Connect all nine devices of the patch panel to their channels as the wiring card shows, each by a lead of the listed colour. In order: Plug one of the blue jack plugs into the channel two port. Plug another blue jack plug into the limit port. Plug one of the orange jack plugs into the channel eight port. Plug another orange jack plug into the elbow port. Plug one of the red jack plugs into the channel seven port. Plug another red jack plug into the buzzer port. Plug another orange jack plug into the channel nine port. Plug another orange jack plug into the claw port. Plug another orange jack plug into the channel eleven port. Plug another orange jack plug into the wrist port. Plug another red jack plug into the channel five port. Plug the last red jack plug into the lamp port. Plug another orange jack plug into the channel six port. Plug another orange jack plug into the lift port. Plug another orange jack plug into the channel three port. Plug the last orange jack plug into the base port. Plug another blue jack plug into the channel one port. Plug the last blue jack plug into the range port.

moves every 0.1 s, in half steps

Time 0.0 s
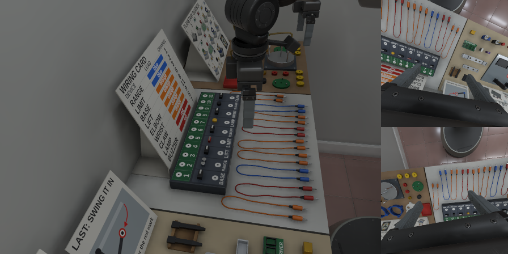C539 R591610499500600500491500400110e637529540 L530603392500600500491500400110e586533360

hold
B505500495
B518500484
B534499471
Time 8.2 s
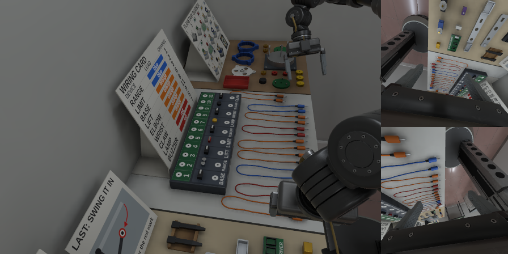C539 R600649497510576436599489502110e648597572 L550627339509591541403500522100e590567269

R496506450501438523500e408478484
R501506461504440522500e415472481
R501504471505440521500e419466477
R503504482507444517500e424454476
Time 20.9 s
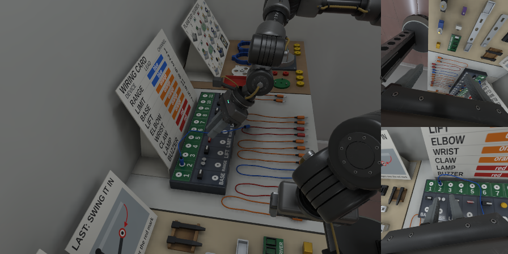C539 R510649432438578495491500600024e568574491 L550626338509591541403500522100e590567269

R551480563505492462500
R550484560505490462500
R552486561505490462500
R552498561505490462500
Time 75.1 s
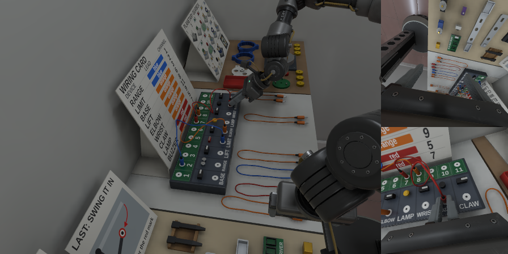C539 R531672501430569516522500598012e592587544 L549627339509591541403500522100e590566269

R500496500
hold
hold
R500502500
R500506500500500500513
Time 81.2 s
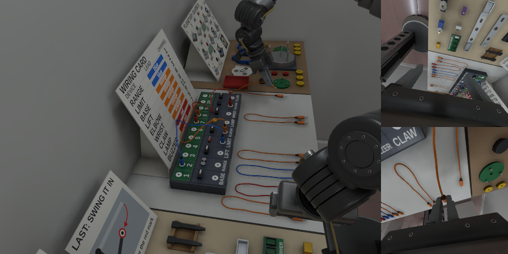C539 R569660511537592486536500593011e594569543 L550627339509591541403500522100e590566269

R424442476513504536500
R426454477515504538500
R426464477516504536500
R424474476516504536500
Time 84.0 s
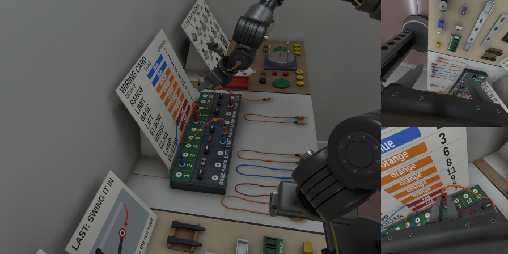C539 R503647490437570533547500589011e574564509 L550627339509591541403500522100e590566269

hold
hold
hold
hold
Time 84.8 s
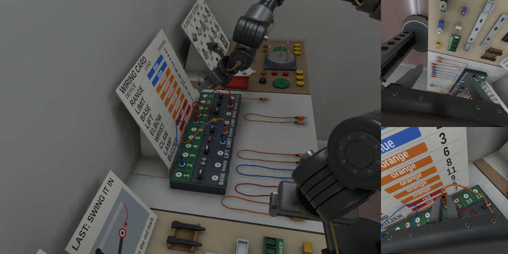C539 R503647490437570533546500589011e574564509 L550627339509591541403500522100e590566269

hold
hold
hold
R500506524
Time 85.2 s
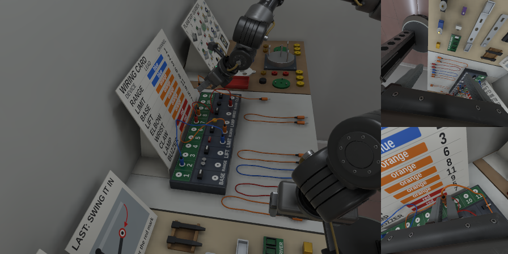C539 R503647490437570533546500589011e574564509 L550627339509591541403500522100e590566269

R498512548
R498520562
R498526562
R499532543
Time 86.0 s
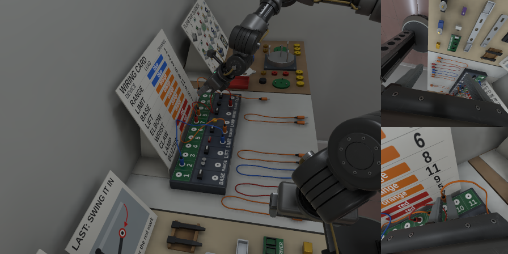C539 R502661503436570533546499589011e577574520 L550627338509591541403500522100e590566269

R502546501
R501540496
R501530488
R502516480
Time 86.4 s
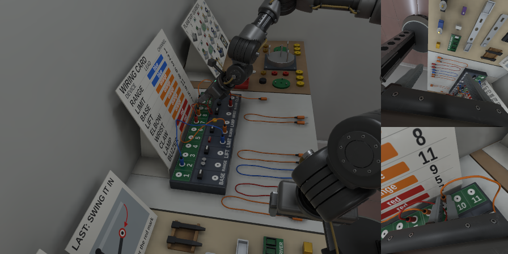C539 R502668502436570533546500589011e576581520 L550626339509591541403500522100e590566269

R504506473
R503498482
R501498496
R499498504
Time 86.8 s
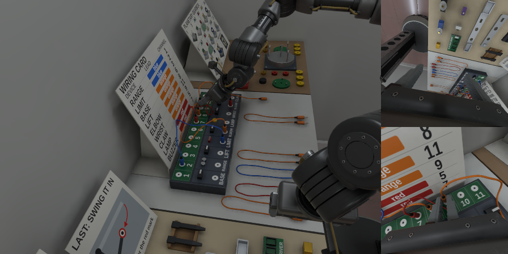C539 R503668499436570533546500589011e575582517 L550627339509591541403500522100e590566269

R500502503
R502508501
R500514500
R500518500
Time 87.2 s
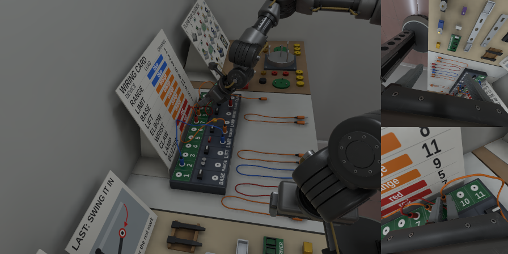C539 R503670499436569533546500589011e575583517 L550626338509591541403500522100e590566269

R500524500
R500528500
R501530498498500499500
R501530498
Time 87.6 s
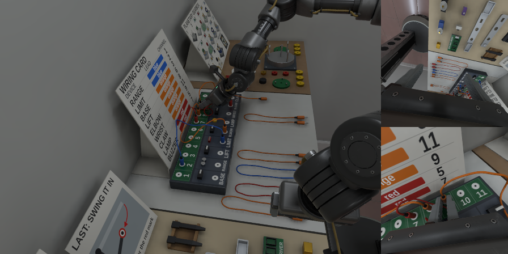C539 R503672499435568534546500589011e575585517 L550626338509591541403500522100e590566269

hold
hold
R500510500
R500500500
R500496500
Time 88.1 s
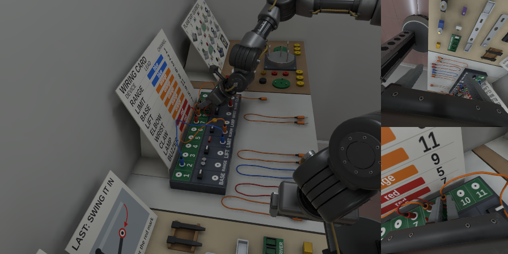C539 R503672499436569534546500589011e575585517 L550627339509591541403500522100e590566269

hold
hold
R500502500
R500506500500500500513
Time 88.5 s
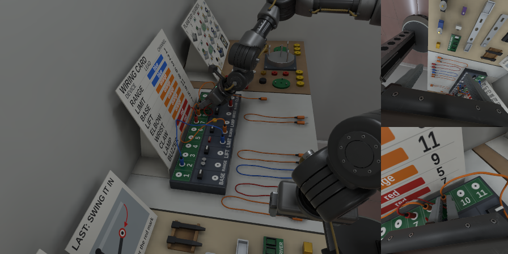C539 R503672499436569533546500589011e575585517 L550626339509591541403500522100e590566269

R500508500
hold
hold
R501496498
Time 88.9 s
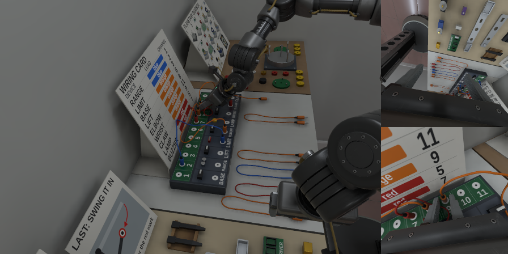C539 R502673500436570533546500589024e575585517 L550627339509591541403500522100e590566269

R515476493e500478500
R528454485e500462500
R543440477
R554430472
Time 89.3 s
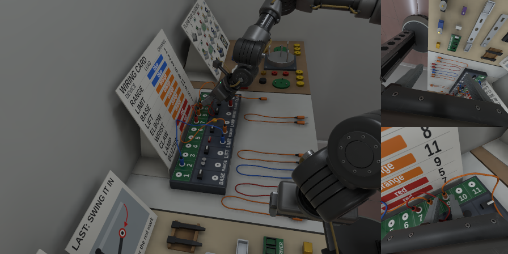C539 R508665497436570533546500589024e575579518 L550627339509591541403500522100e590566269

R562426475500500497500
R567428481496498492500e515422503
R569446500493494483500e530418526
R571466518490490473497e545436554
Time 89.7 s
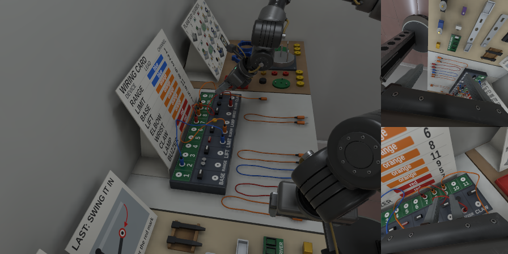C539 R521651493439574529544500590024e579564520 L550627338509591541403500522100e590566269

R568480529486488468500e556460574
R566484532484486467500e561472577
R566492532485486465500
R567498530487486466500
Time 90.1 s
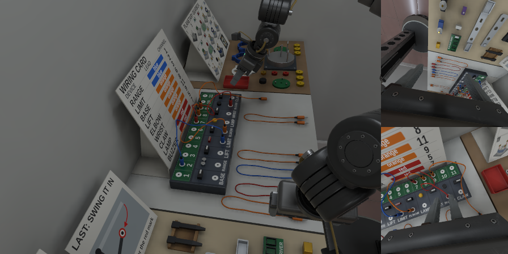C539 R536648499456588517535500594021e590558535 L550626339509591541403500522100e590566269

R566508527489486467500
R565516529490486466500
R566524532490486466500
R565532533490488466500
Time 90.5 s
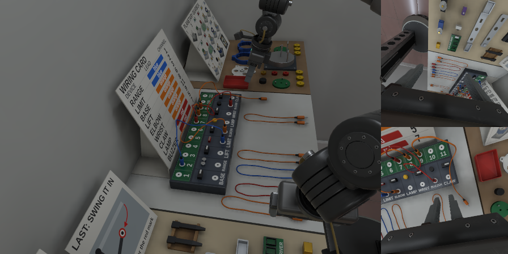C539 R549651505477597506525500597021e599559545 L550626339509591541403500522100e590566269

R567538533493488465500
R567540533493486465500
R566542532493486465500e510520514
R566546532494488467500e503522510
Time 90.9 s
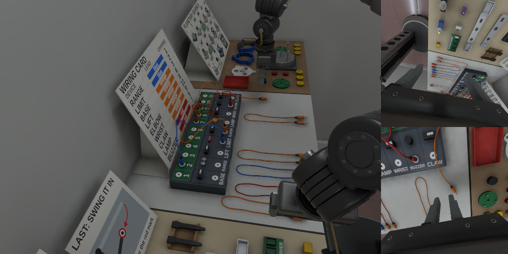C539 R563659512501600500515500599021e603564550 L550627339509591541403500522100e590566269

R563548532496488468500e497524505
R558544529496488470500
R544536521499492477500
R531526515499494484500
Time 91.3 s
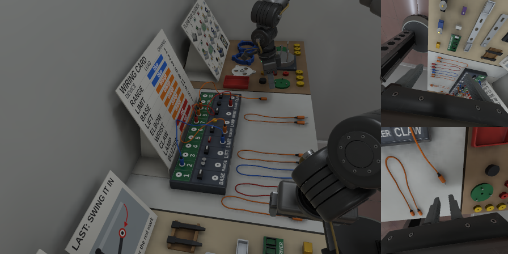C539 R575668518522598498508500600021e602569551 L550626339509591541403500522100e590566269

R517514510500496490500
R507504505
hold
hold
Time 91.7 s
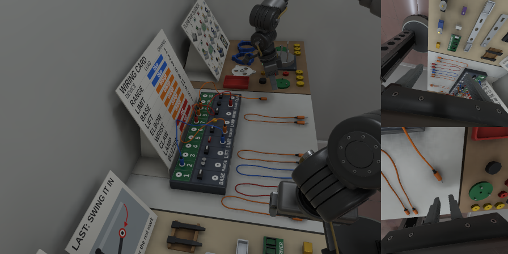C539 R577670520526596498506500600021e601570550 L550627339509591541403500522100e590566269

R493506500501496496500
R487512498500490490500
R480520498500484483500
R476524500501478478500
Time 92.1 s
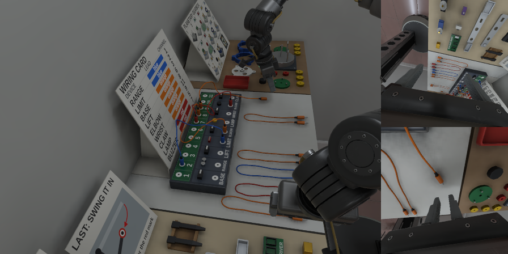C539 R575672519533594500499500600021e595572545 L550626339509591541403500522100e590566269

R473526500501476478500
R473526500502478480500
R477522501503482482500
R481522499503484485500
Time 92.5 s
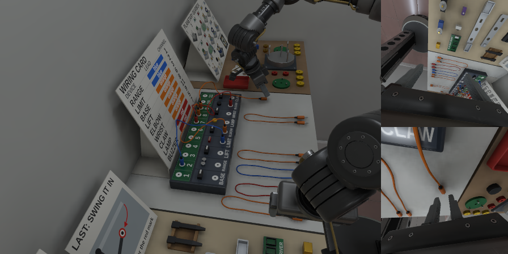C539 R569677519547588507484500599021e582577530 L550627339509591541403500522100e590566269

R490524500501490491500
R494526501502496497500
R499518502
R500506500
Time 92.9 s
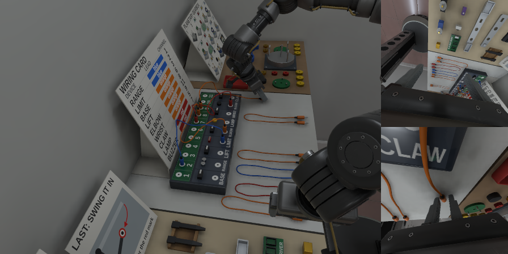C539 R568682519550586511480500598021e578582524 L550627339509591541403500522100e590566269

hold
hold
hold
R500500500500500500479
hold
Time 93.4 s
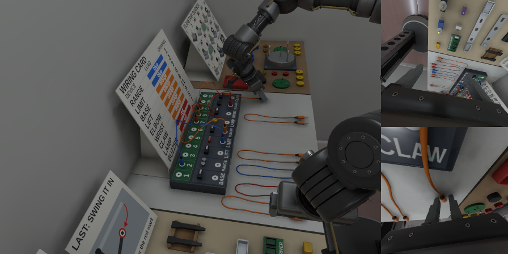C539 R568682519550586511480500598021e578582524 L550627339509591541403500522100e590566269

hold
hold
hold
hold
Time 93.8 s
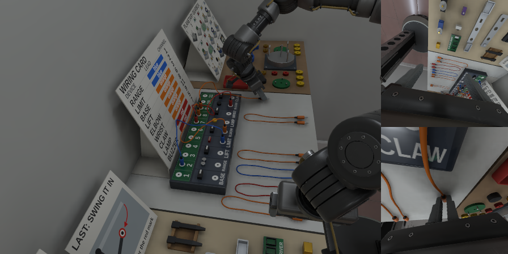C539 R568682519550586511480500598011e578582524 L550627339509591541403500522100e590566269

R500486500498500503500
R497464500497504510500
R492446497496506519500
R486440492496508527500
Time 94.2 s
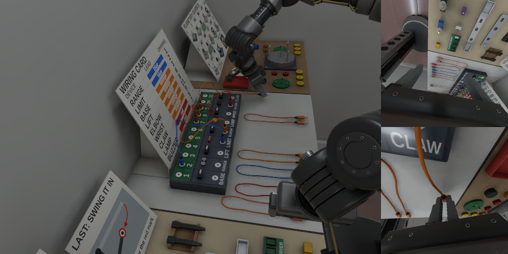C539 R567676519543590508482500598011e583576530 L550627339509591541403500522100e590566269

R479446488494510533500
R473460486495512535500
R470470484496514537500
R468472482496512537500e542474537
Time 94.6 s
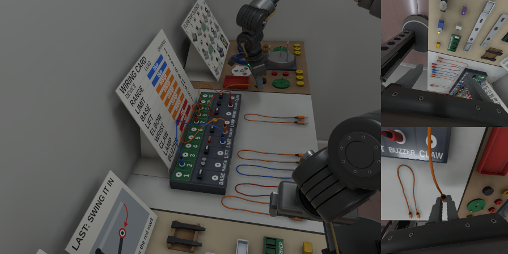C539 R562667516520598503490499599011e593568542 L550627339509591541403500522100e590566269

R467472481495512538500
R468476482497512539500
R467478484498512538500
R469482485501512537500
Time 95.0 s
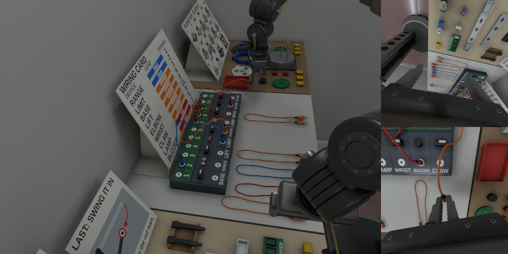C539 R555661512493600500499500600011e600565548 L550626339509591541403500522100e590566269

R469484485501512537500
R467486484501512537500
R467486484502512538500
R469488488503512537500
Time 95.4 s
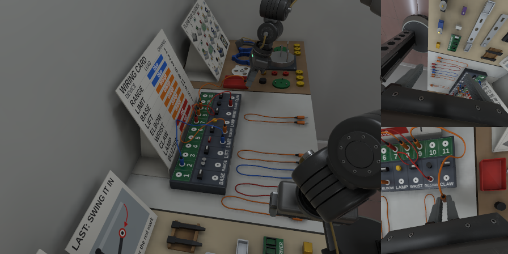C539 R548658509466594503508500600011e604566551 L550626339509591541403500522100e590566269

R470490486503510537500
R470492486505510538500
R470492486505512538500e479510485
R472492488505512535500e472508478
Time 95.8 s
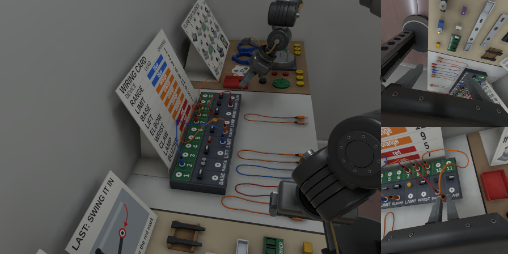C539 R542656506443581509516500599011e601569550 L550626339509591541403500522100e590566269

R477492491506510529500e472510478
R483494493505506521500e476516483
R488496496504504515500e484512488
Re490508493
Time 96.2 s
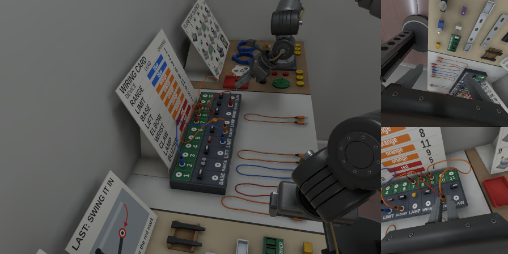C539 R537655505431570515521500598011e597571547 L550627339509591541403500522100e590566269

hold
hold
hold
hold
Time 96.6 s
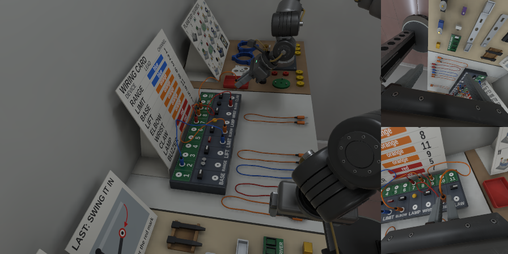C539 R537655505430570516522500598011e596571546 L550626339509591541403500522100e590566269

R500500500
R497504510
R490512532
R488526545499500502500
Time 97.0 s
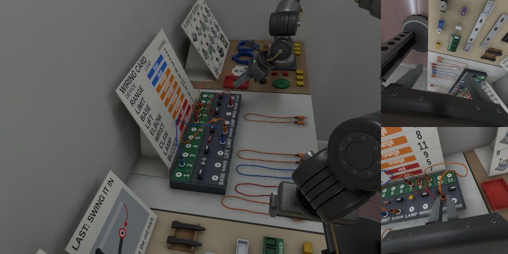C539 R536657509430570516522500598011e599573549 L550627338509591541403500522100e590566269

R488544545
R492550531500500503500e528548527
R497548515e511538513
R500538503
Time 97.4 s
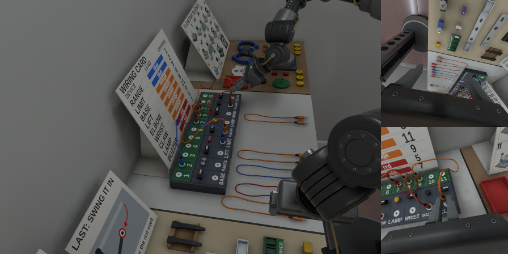C539 R534667514429569516522500598011e605583555 L550627339509591541403500522100e590566269

R501524498
R500516500
R502516501
R502518501
